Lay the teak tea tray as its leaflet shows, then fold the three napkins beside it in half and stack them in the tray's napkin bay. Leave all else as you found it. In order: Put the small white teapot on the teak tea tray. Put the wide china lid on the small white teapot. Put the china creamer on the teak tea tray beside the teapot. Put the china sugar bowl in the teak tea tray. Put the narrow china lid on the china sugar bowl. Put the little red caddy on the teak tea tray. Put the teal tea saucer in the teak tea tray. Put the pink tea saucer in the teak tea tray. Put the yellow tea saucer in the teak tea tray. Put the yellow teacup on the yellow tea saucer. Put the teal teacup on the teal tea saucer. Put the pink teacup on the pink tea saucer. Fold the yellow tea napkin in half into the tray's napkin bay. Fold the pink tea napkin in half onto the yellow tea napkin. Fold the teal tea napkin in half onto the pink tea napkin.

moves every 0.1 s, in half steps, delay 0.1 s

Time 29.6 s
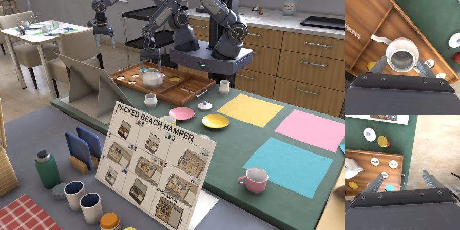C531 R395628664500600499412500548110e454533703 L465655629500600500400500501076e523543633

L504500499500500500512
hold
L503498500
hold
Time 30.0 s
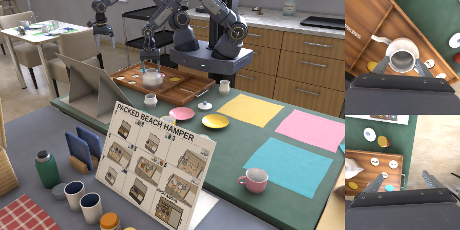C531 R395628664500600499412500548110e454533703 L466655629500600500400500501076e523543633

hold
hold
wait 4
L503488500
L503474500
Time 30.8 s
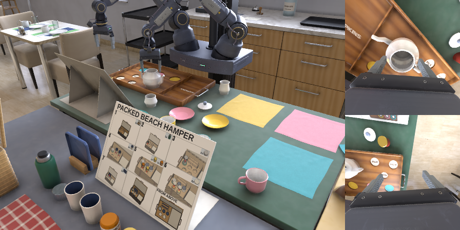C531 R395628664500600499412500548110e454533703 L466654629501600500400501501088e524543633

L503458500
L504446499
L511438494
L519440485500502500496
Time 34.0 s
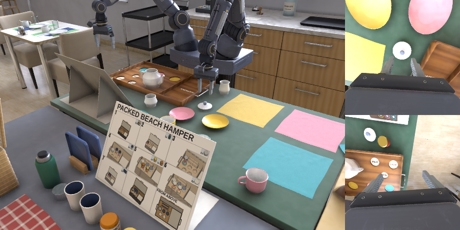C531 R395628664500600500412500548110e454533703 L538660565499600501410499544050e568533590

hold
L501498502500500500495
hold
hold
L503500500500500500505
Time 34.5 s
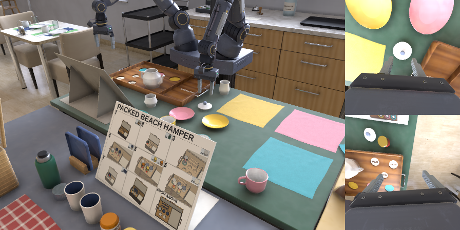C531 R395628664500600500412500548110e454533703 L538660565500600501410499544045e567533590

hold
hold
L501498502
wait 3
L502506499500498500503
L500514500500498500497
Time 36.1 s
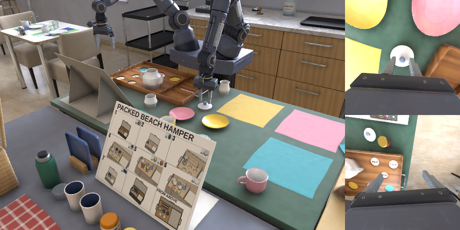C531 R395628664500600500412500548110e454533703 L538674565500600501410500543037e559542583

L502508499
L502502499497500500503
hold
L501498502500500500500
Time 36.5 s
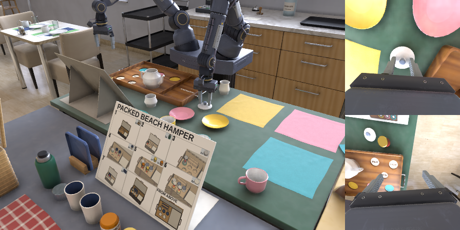C531 R395628664500600500412500548110e454533703 L538675565500600499410500543037e558542583

L501498502
L501500502500500500496
hold
hold
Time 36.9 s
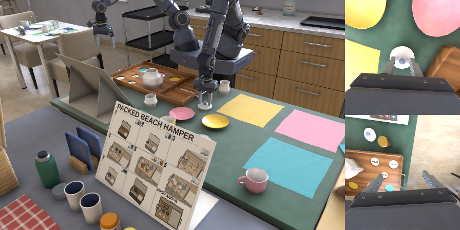C531 R395628664500600500412500548110e454533703 L538675565500600500410500543040e558543583

L503498500500500500506
hold
hold
L501498502500500500464
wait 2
L503500500
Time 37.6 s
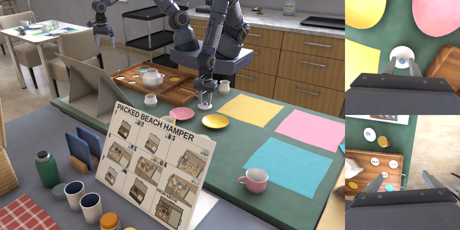C531 R395628664500600500412500548110e454533703 L538675565500600500410500543036e558542583

hold
hold
hold
hold
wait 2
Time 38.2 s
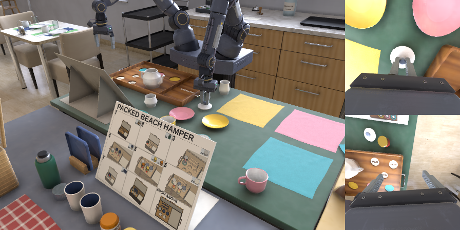C531 R395628664500600500412500548110e454533703 L538675565500600500410500543016e558542583

L500488500
L501476502
L500458503
L500448503
L498434504
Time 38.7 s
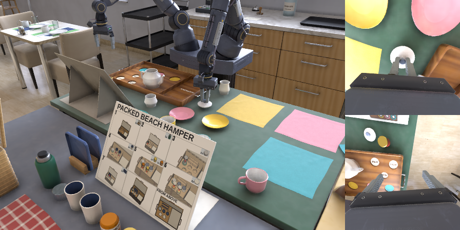C531 R395628664500600500412500548110e454533703 L538667565500600500410500543016e562537587

L493426508
L486424514
L476430522
L466444531
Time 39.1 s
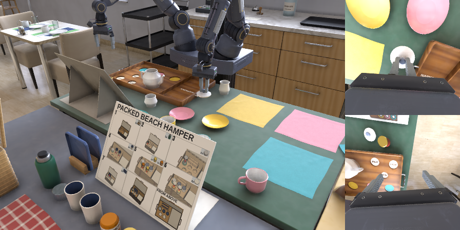C531 R395628664500600500412500548110e454533703 L535654567500600500410500543016e568529596

L456450538
L451454545
L448456547
L448462547
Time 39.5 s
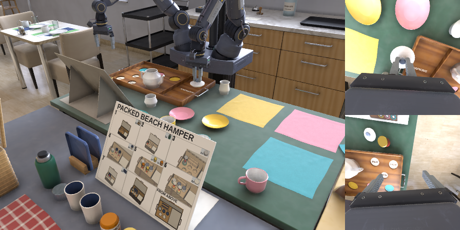C531 R395628664500600500412500548110e454533703 L526644576500600500410501543016e568524604

L447464548
L446470551
L445480552
L442488555
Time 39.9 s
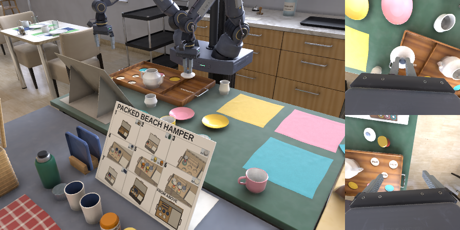C531 R395628664500600500412500548110e454533703 L513637587500600500410501543016e564523609

L439494555
L442498555
L440498556
L440498556
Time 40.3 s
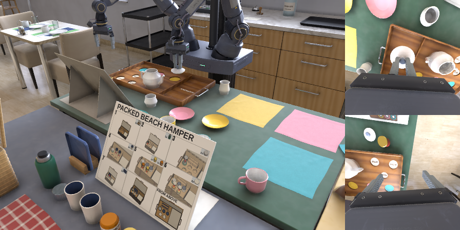C531 R395628664500600500412500548110e454533703 L500636599501600500410501543016e555524614

L440498556
L440500556
L442498555
L442498555
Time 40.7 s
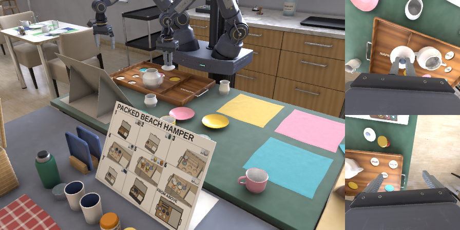C531 R395628664500600500412500548110e454533703 L487636610501600500410501543016e546527619

L440498556
L440500556
L440500556
L443502554
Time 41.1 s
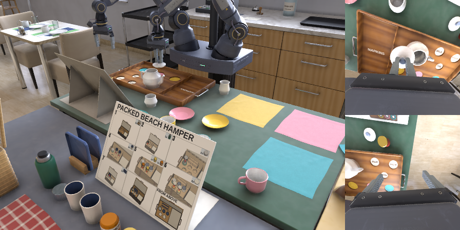C531 R395628664500600499412500548110e454533703 L475636620501600500410501543016e537532626

L449508549
L467522532
L485536517
L498536504
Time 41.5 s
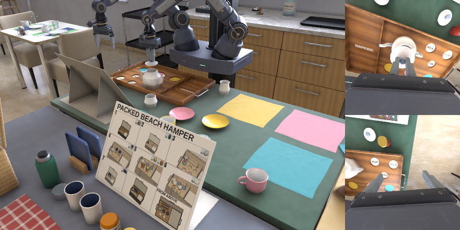C531 R395628664500600499412500548110e454533703 L466641629501600500410501543016e530537630

L501528502
L503514500
hold
hold
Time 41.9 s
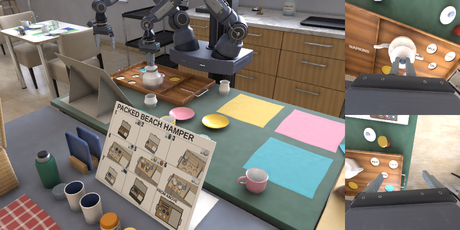C531 R395628664500600499412500548110e454533703 L465645629500600500410500543016e528538630

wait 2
L503500500
hold
L504502502
L504504502
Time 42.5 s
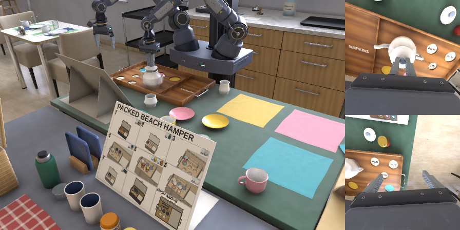C531 R395628664500600499412500548110e454533703 L466645629500600500410500543016e528539630

L504506502
L503506500
L504504499
L503504500
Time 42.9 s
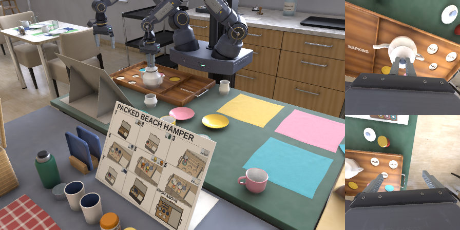C531 R395628664500600499412500548110e454533703 L466647629500600500410501543016e527539630

L503504500
L503506500
L503506500
L503506500
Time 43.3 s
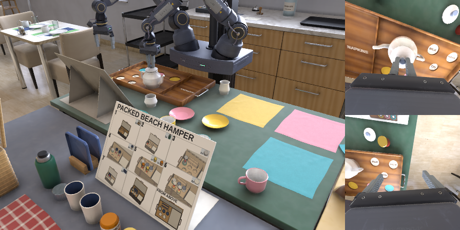C531 R395628664500600499412500548110e454533703 L466648629500600500410500543016e527540630

L503506500
L503506500
L503504500
L503498500
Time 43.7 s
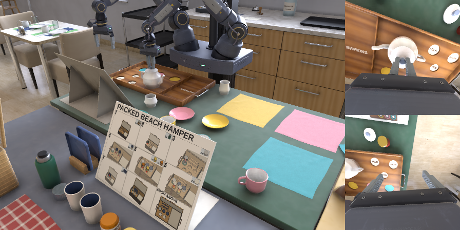C531 R395628664500600499412500548110e454533703 L466649629500600500410500543016e526540630

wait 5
L503498500500500500515
L503498500501500502507
hold
hold
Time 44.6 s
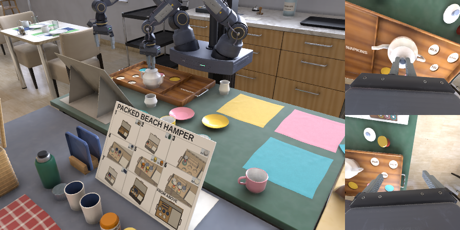C531 R395628664500600499412500548110e454533703 L466649629500600500410500543023e527540629

hold
hold
L503500500500500500512
hold
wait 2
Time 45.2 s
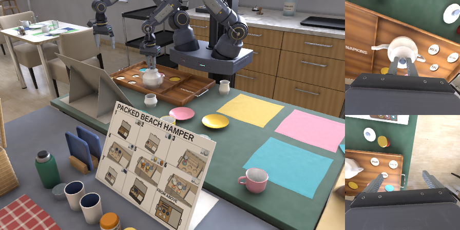C531 R395628664500600499412500548110e454533703 L466650629500600500410500543035e526540629

hold
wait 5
L503488500498500501504
L503474500498500501503
L503458500
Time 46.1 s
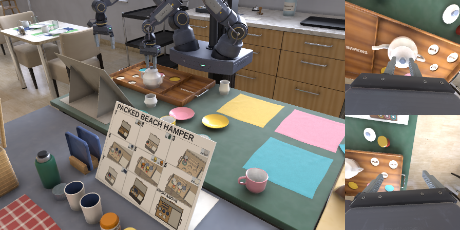C531 R395628664500600499412500548110e454533703 L466647629499600500410500543039e528539630

L504450499
L512444496
L526448491500500500506
L545464482
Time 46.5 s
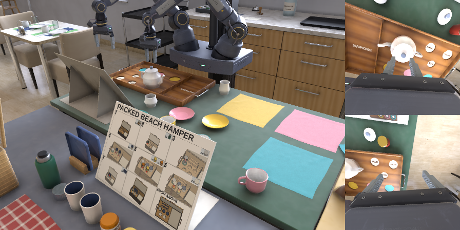C531 R395628664500600499412500548110e454533703 L468637628499600500410500543038e534533629

L562482475502500499510
L573496469
L576500467499500498503
L579500467
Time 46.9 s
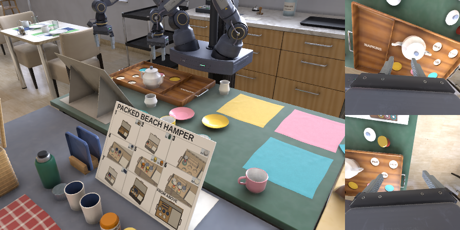C531 R395628664500600500412500548110e454533703 L483635621500600500410500543051e544527625

L577500468500500500504
L579500467
L578500465500500500504
L579500467
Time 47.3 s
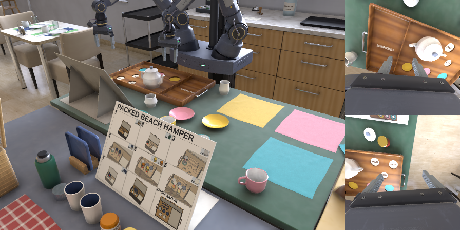C531 R395628664500600499412500548110e454533703 L497635615500600500410500543059e555522622

L579502467500500500503
L580502466
L578500465499500498504
L577500468
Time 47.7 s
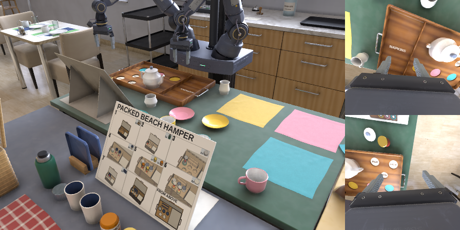C531 R395628664500600499412500548110e454533703 L513635608500600500410500543066e566519618

L579500467500500500504
L577502468
L579502467500498500503
L579502467
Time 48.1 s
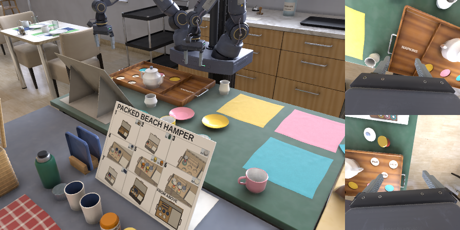C531 R395628664500600499412500548110e454533703 L529636601499600500410499543073e579518616

L576504467499500498500
L576510467
L576514467
L576520470
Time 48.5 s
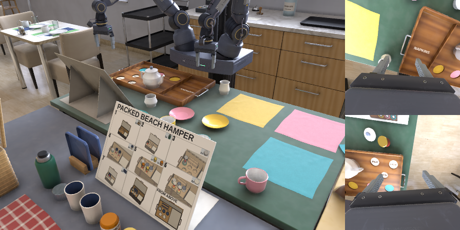C531 R395628664500600499412500548110e454533702 L544638594500600500410500543073e589518615

L573524469500502500505
L573526469
L573526469
L573528469
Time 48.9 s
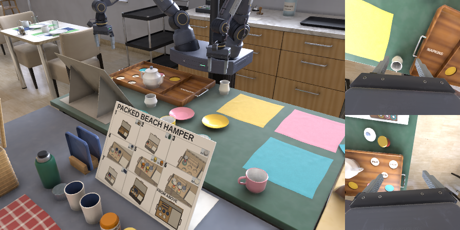C531 R395628664500600499412500548110e454533702 L559643588499600500410499544074e594519613

L571526471499502498504
L564524474499502498497
L552520478
L540514483
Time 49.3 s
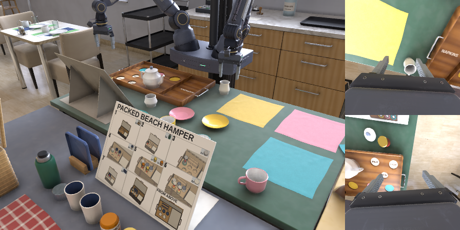C531 R395628664500600499412500548110e454533702 L572649582500600500410500544075e595520610

L530510489
L516504495
hold
hold
